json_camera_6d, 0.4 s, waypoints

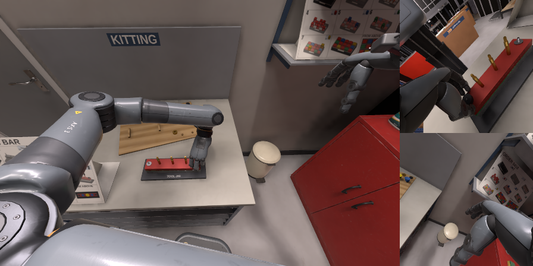R 372 -107 395, 0 64 77, 18 -75 63, 96, tips 17 -13 122, 29 106 123, 6 107 125, -18 107 121. L -14 125 643, -1 64 77, 26 -74 62, 32, tips 17 -23 123, 26 -71 124, 6 -71 124, -13 -40 66. Base. Head 10 50. Camera 1500, 0 -64 -77
{"right": {"position": [0.372, -0.107, 0.395], "rotation": [-0.985, -0.136, 0.110, 0.175, -0.754, 0.633], "gripper": 0.096, "thumb": [0.017, -0.013, 0.122], "index": [0.029, 0.106, 0.123], "middle": [0.006, 0.107, 0.125], "ring": [-0.018, 0.107, 0.121]}, "left": {"position": [-0.014, 0.125, 0.643], "rotation": [-0.965, -0.205, 0.164, 0.262, -0.738, 0.621], "gripper": 0.032, "thumb": [0.017, -0.023, 0.123], "index": [0.026, -0.071, 0.124], "middle": [0.006, -0.071, 0.124], "ring": [-0.013, -0.040, 0.066]}, "base": [0.000, 0.000, 0.000], "head": [0.174, 0.872]}

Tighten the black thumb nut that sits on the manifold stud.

{"right": {"position": [0.372, -0.108, 0.394], "rotation": [-0.985, -0.135, 0.111, 0.175, -0.754, 0.633], "gripper": 0.096, "thumb": [0.017, -0.013, 0.122], "index": [0.029, 0.106, 0.124], "middle": [0.006, 0.107, 0.125], "ring": [-0.018, 0.107, 0.121]}, "left": {"position": [-0.014, 0.127, 0.642], "rotation": [-0.823, 0.430, -0.371, -0.568, -0.630, 0.530], "gripper": 0.032, "thumb": [0.017, -0.022, 0.123], "index": [0.026, -0.071, 0.125], "middle": [0.006, -0.071, 0.124], "ring": [-0.013, -0.040, 0.067]}, "base": [0.000, 0.000, 0.001], "head": [0.174, 0.872]}
